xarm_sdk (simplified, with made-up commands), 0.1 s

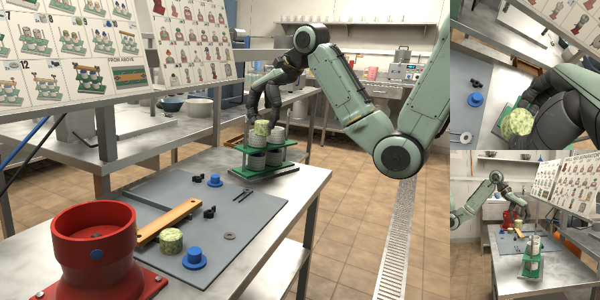R 489 -228 226, 1 1 -100, 75 -66 0, 43, tips 19 24 148, 31 87 150, 8 87 150, -14 51 67. Base. Camera 424 715 442, 17 -93 -31, -98 -19 4
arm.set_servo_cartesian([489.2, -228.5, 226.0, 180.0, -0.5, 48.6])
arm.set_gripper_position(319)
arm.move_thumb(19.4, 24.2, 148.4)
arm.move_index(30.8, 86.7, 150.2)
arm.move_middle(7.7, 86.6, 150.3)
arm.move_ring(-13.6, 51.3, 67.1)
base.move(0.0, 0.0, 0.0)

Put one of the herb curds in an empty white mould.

arm.set_servo_cartesian([486.5, -276.0, 239.4, 180.0, -0.1, 48.2])
arm.set_gripper_position(212)
arm.move_thumb(19.7, 31.8, 147.4)
arm.move_index(30.1, 83.8, 149.5)
arm.move_middle(7.7, 82.7, 149.4)
arm.move_ring(-13.6, 50.9, 67.4)
